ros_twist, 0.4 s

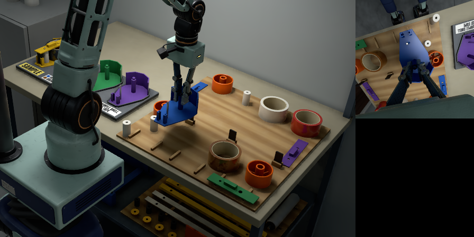R 432 -30 146, 0 0 -100, 0 100 0, 15. Base. Camera -630 -768 954, 67 47 -57, 61 -79 7

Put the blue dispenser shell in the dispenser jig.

twist: {linear: {x: 0.036, y: 0.262, z: 0.034}, angular: {x: 0.00, y: 0.00, z: 0.00}}
gripper: {position: 0.001}
cmd_vel: {linear: {x: 0.000, y: 0.000}, angular: {z: 0.000}}
